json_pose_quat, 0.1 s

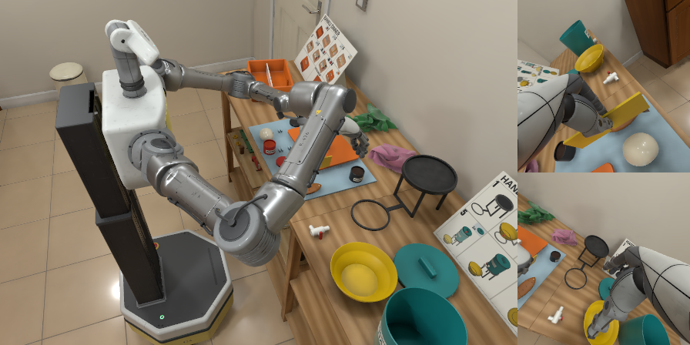R 553 -332 1241, 0 0 -100, 100 0 0, 104, tips 9 -10 133, 25 112 135, 7 113 135, -11 113 131. L 582 -104 977, 0 0 -100, -5 100 0, 0, tips 17 -42 134, 18 -58 136, 7 -47 70, -11 -45 62. Base. Camera 144 -972 1919, 20 66 -72, 96 -28 0
{"right": {"position": [0.553, -0.332, 1.241], "rotation": [0.001, -0.707, -0.707, 0.001], "gripper": 0.104, "thumb": [0.009, -0.010, 0.133], "index": [0.025, 0.112, 0.135], "middle": [0.007, 0.113, 0.135], "ring": [-0.011, 0.113, 0.131]}, "left": {"position": [0.582, -0.104, 0.977], "rotation": [0.001, -0.027, 1.000, 0.001], "gripper": 0.000, "thumb": [0.017, -0.042, 0.134], "index": [0.018, -0.058, 0.136], "middle": [0.007, -0.047, 0.070], "ring": [-0.011, -0.045, 0.062]}, "base": [0.000, 0.000, 0.000]}

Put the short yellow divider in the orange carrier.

{"right": {"rotation": [0.000, -0.707, -0.707, 0.001]}, "left": {"position": [0.584, -0.086, 1.012], "rotation": [0.001, -0.070, 0.998, 0.001], "thumb": [0.018, -0.055, 0.129], "index": [0.020, -0.044, 0.131], "middle": [0.007, -0.048, 0.068], "ring": [-0.011, -0.046, 0.061]}}
